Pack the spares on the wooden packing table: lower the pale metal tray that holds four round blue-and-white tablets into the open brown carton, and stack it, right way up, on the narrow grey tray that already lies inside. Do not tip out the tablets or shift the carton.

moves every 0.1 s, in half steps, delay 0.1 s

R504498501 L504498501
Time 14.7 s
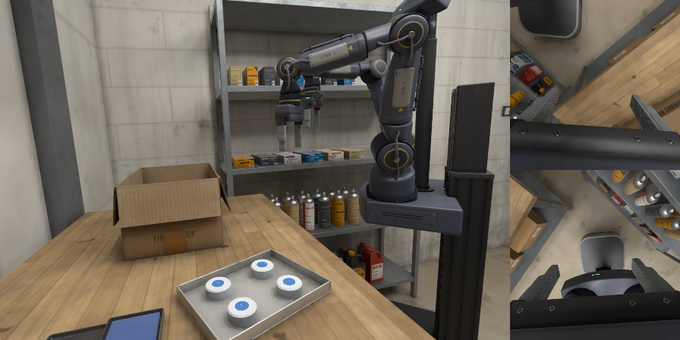C509 R566499533500600500552500586110e641440556 L532516453501600499448500414110e605441433

E508490
E526465
E549436
E564416
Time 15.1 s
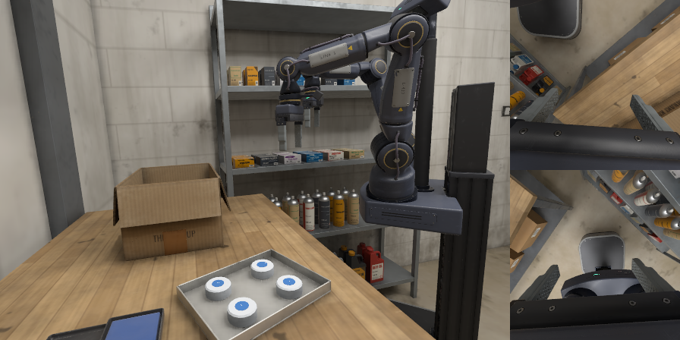C509 R566499534500600500552500586110e641440556 L532516453501600499448500414110e605441433

E564416
E546439
hold
hold
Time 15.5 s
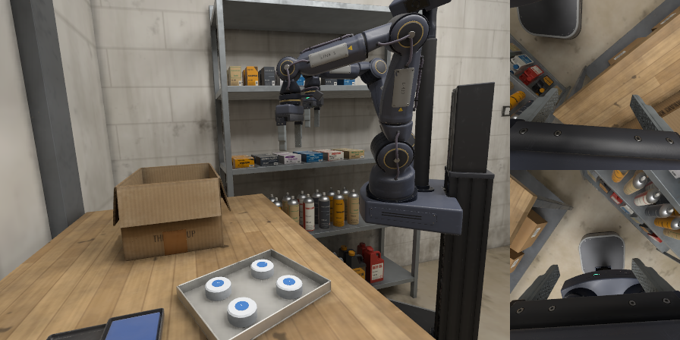C509 R566499534500600500552500586110e641440556 L532516453501600499448500414110e605441433

hold
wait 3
E499501
E486506
E459518
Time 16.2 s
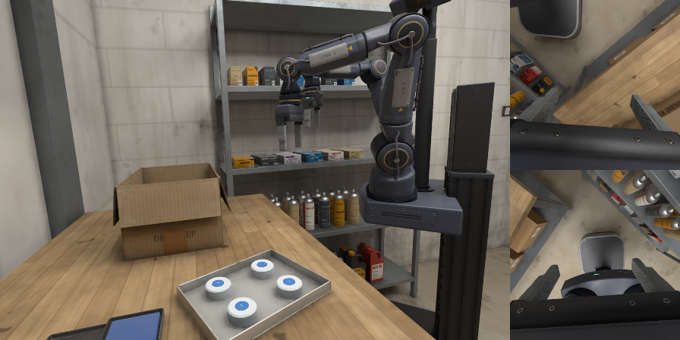C509 R566499534500600500552500586110e641440556 L532516453501600499448500414110e605441433

E425532
E396545
E380551
E383550
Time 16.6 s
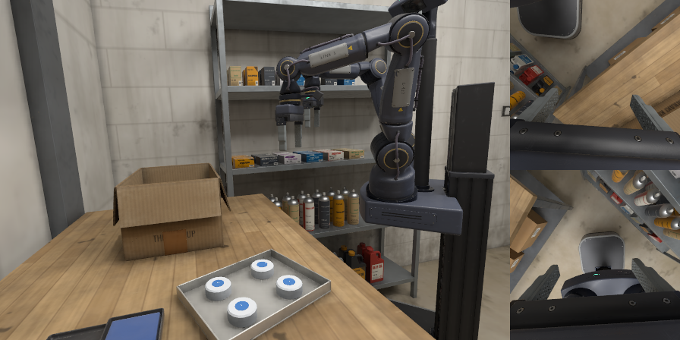C509 R566499533500600500552500586110e641440556 L532516453501600499448500414110e605441433

E403542
E437527
hold
hold
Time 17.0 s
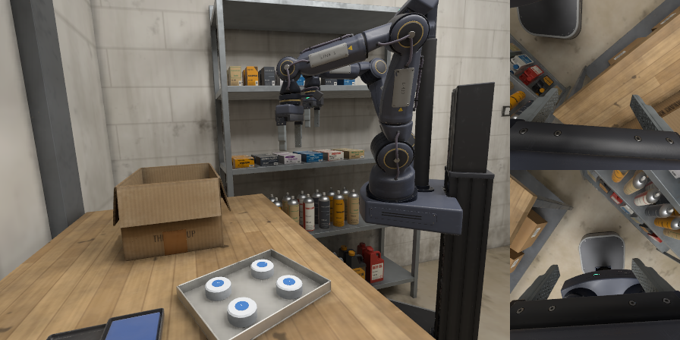C509 R566499534500600500552500586110e641440556 L532516453501600499448500414110e605441433

hold
hold
hold
hold
L497498496
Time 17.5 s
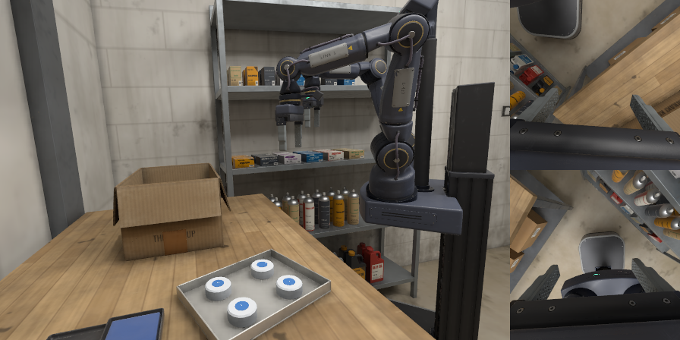C509 R566499534500600500552500586110e641440556 L532516453501600499448500414110e605441433

L491498494
L483498487498502502500
L476498480499504504500
L463498471497504505500
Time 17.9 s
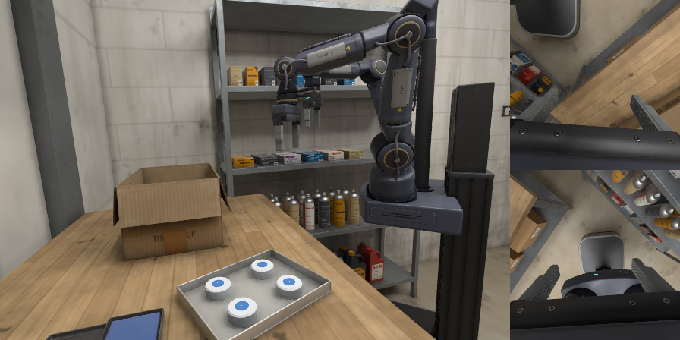C509 R566499533500600500552500586110e641440556 L529516451501600498447499415110e604441433

L454496462497506505500
L446494456497506505500
L441494453497506507500
L435496450495508507500
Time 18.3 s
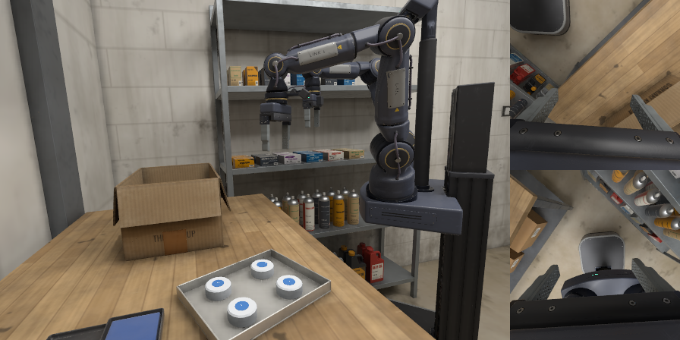C509 R566499533500600500552500586110e641440556 L518515443497600497444496417110e597441435

L428496447496508509500
L421494444496508509500
L419492441494510509500
L416494439493510507500
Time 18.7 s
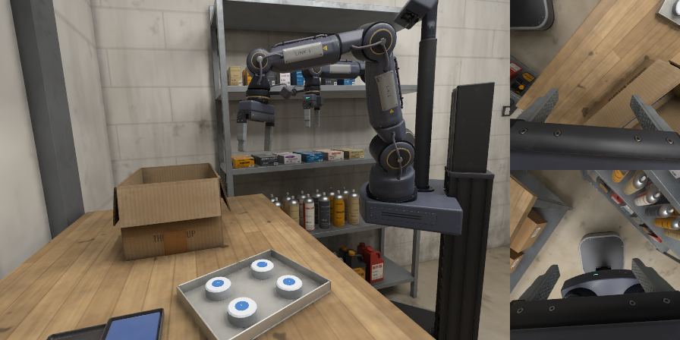C509 R566499533500600500552500586110e641440556 L502514431492599494439490421110e586444437

L418496439495508507500
L421496442496508509500
L425494444496508509500
L430494449496508509500
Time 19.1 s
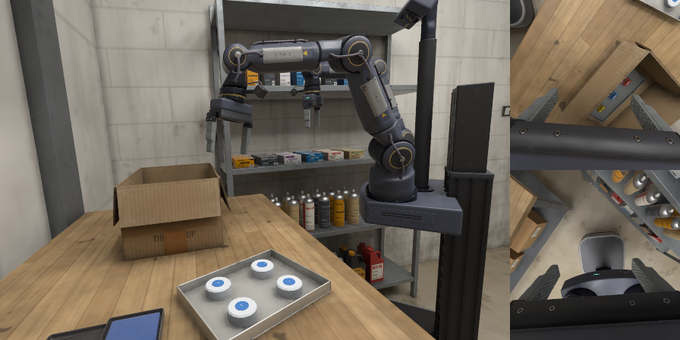C509 R566499533500600500552500586110e641440556 L484514418486599492435485426110e571451437

L435496452496508509500
L442496457495506507500
L449494461497506505500
L457496470497504505500
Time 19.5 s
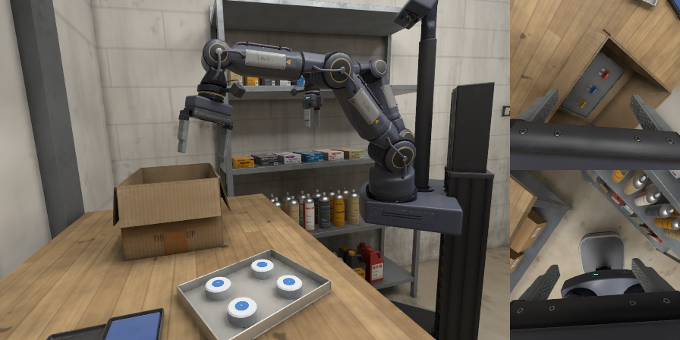C509 R566499533500600500552500586110e641440556 L470513408482598490432480430110e558462435

L467498476497504505500
L478496484
L490496492
L497498496500500502500
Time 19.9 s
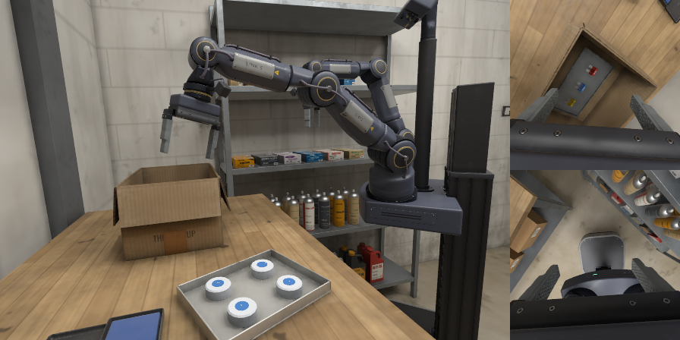C509 R566499533500600500552500586110e641440556 L463513403479597489430477432110e548473433

hold
hold
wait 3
L505494503
L507494503
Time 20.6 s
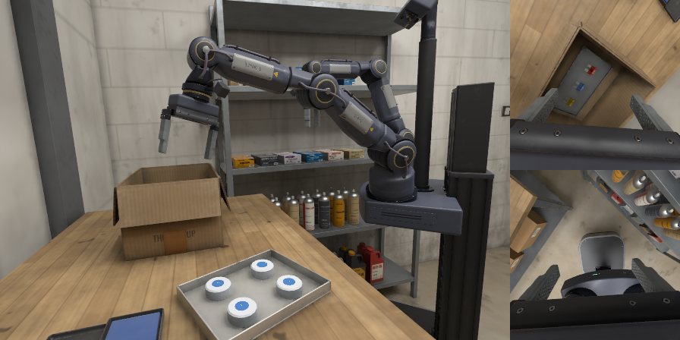C509 R566499533500600500552500586110e641440556 L463513403479597489431477432110e547475433

hold
hold
hold
L508498498500500500460
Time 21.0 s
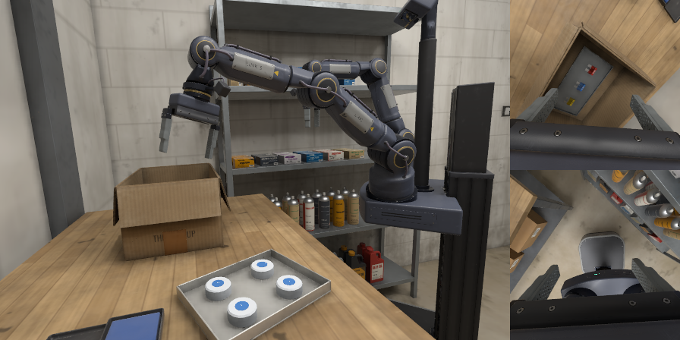C509 R566499533500600500552500586110e641440556 L463513403479597489431477432110e548474433

L513498495498500498460
L520496490498500498460
L527496484499502496500
L536496474499502494460
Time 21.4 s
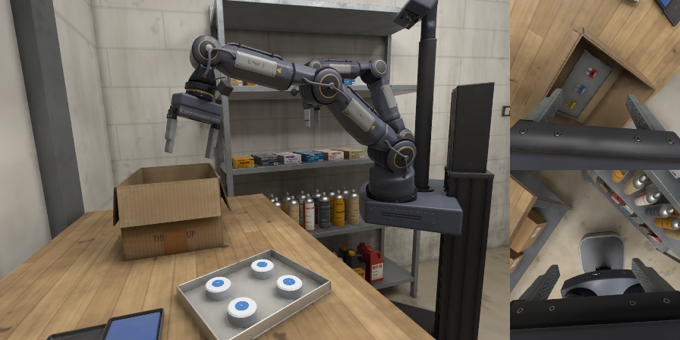C509 R566499533500600500552500586110e641440556 L466513402480597488430477432089e550472433

L541496471497502495460
L548494466496502493463
L556494462496502491500
L562496455496502489500
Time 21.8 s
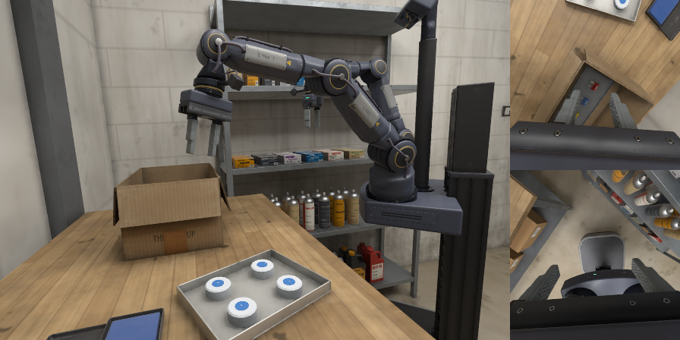C509 R566499533500600500552500586110e641440556 L475512395485598487428480434037e555467431

L565496450496502489500
L569500445496502489500
L572502445496502489500
L576504442493502487500
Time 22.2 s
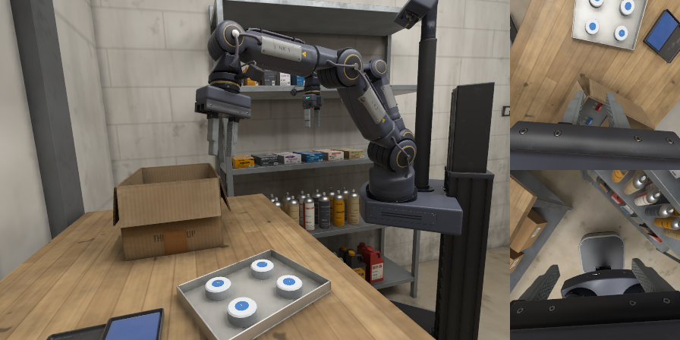C509 R566499533500600500552500586110e641440556 L488512384493598484425484435033e561462428

L574506440493502487500
L571514439495502487500
L571524439495502487500
L566532444495504487500
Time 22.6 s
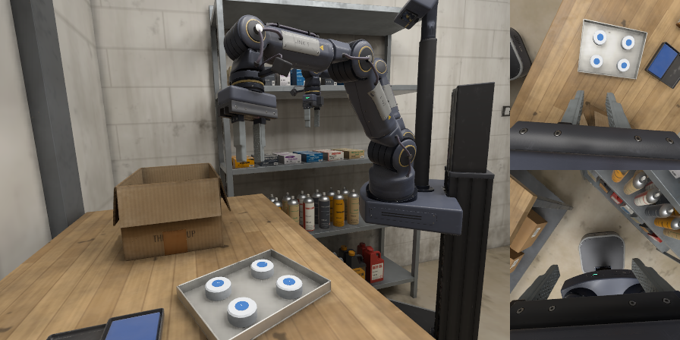C509 R566499533500600500552500586110e641440556 L503515371502598480423488437033e567459425

L563538449493504487500
L552548457493502487500
L544554465496502489500
L534558475496502491500
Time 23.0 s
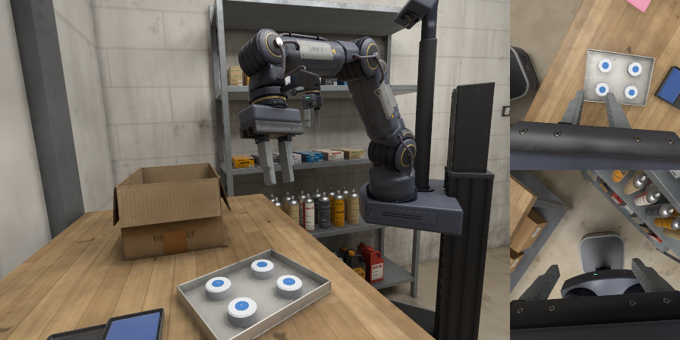C509 R566499533500600500552500586110e641440556 L515524360510597476421494439033e570458423

L525556483496502491500
L518554488496502491500
L513548491496502493500
L509540494497500495500
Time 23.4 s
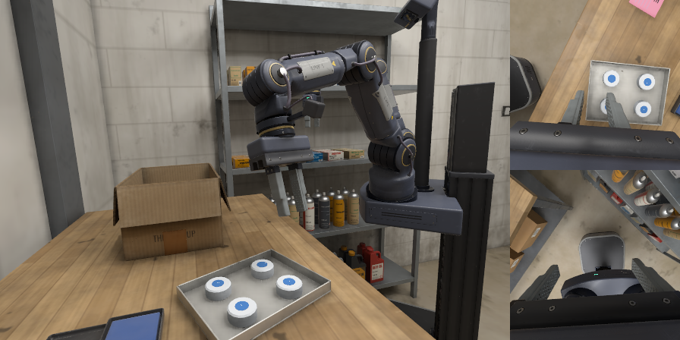C509 R566499533500600500552500586110e641440556 L519537357517595474420498441033e567461421

L507530496497500496500
L504520499
L504512499
hold
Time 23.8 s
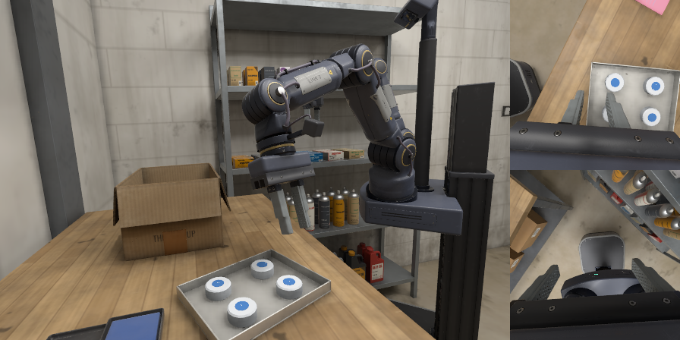C509 R566499533500600500552500586110e641440556 L520543356519594472419499441033e565463421

hold
hold
L502502502500500498500
L503508504
L503518504
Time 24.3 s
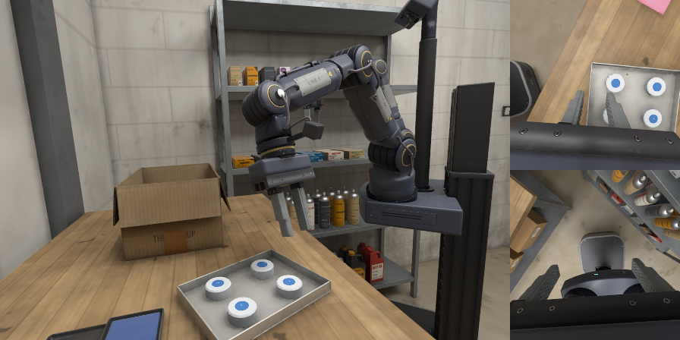C509 R566499533500600500552500586110e641440556 L520544356520594472419500441033e565463420

L503524504
L506532507
L506534509500502500500
L504536509
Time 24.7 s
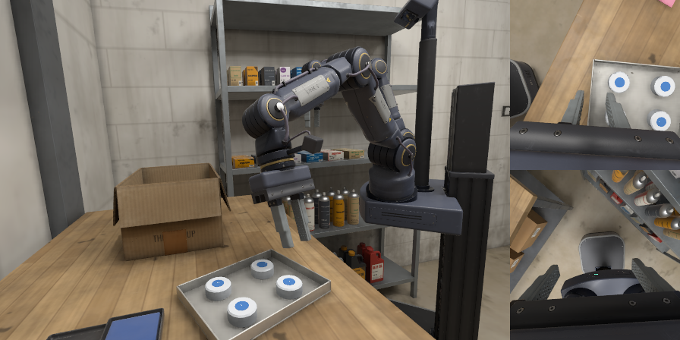C509 R566499533500600500552500586110e641440556 L521550357520594472419500441033e564464420

L502538508
L503534505
L505530505
L505518503
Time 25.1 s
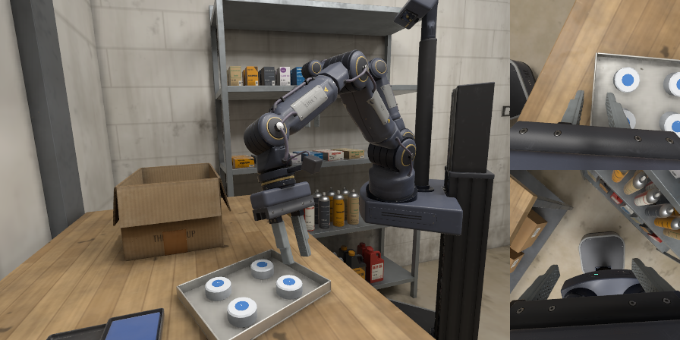C509 R566499533500600500552500586110e641440556 L521558358520594472419500442033e562466420

L503510504
L502504502
hold
hold
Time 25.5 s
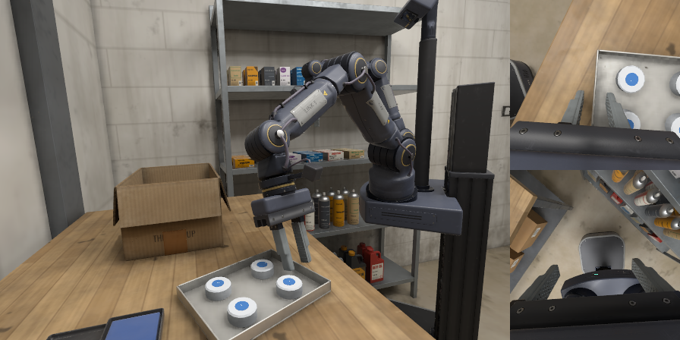C509 R566499533500600500552500586110e641440556 L521560359520594472419500441033e561467420

hold
L502498500
L502502500
L502504502
L502506502
L502506500
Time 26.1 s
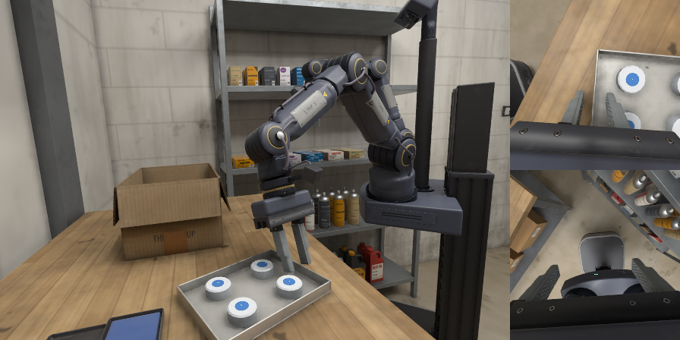C509 R566499533500600500552500586110e641440556 L521561359520594472419500441033e561468419

L502506500
L502504502
L504502501
hold
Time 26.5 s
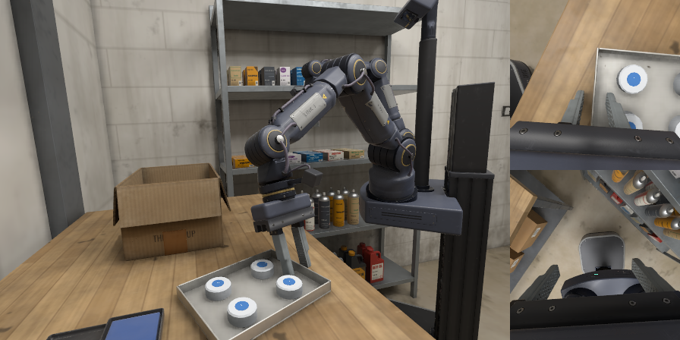C509 R566499533500600500552500586110e641440556 L521563358520594472419500441033e560468419

L504502501
L502498500
hold
hold
hold
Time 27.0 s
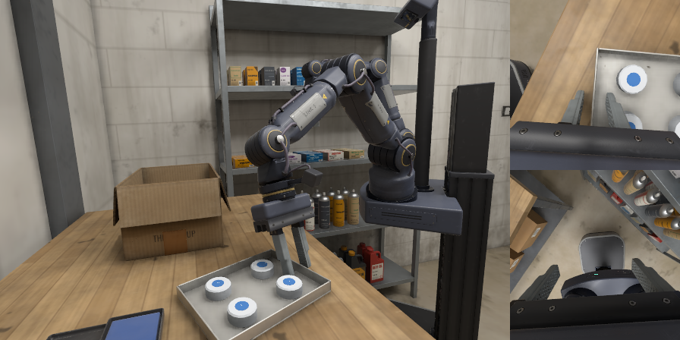C509 R566499533500600500552500586110e641440556 L521563358520594472419500442033e560468419

hold
hold
L504498501500500500467
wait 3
L502498502
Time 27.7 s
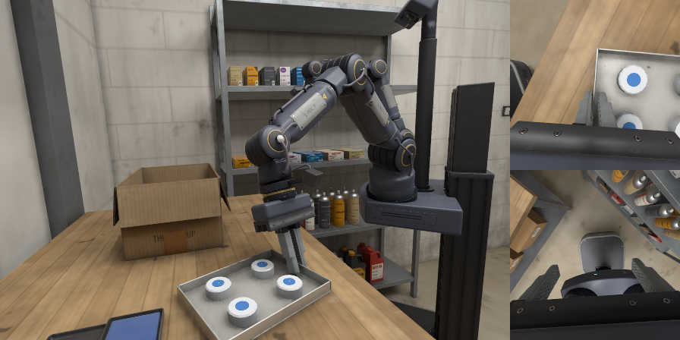C509 R566499533500600500552500586110e641440556 L521563358520594472419500441004e561468419

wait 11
L502496502
L502494502
L502488502
L502484502
L502480502
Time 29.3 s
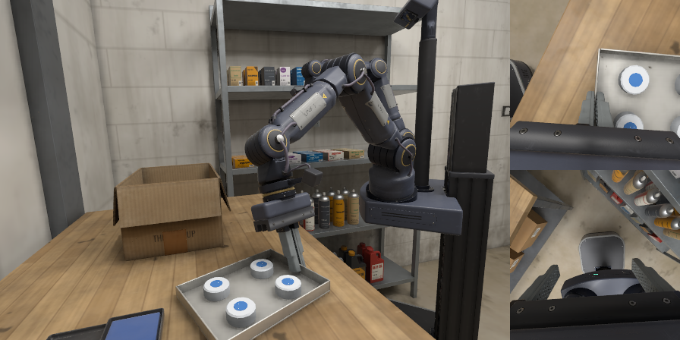C509 R566499533500600500552500586110e641440556 L521562359520594472419500441003e561468419

L502476500
L502472498
L500472500
L500470500
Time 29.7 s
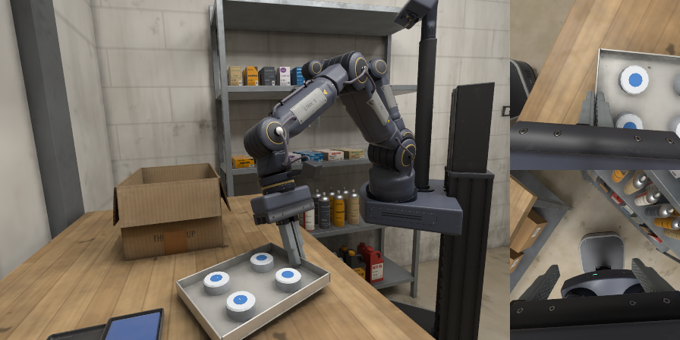C509 R566499533500600500552500586110e641440556 L521558359521594473419501442003e562467420

L500472500496500503500
L502478500
L502484502
L502486500
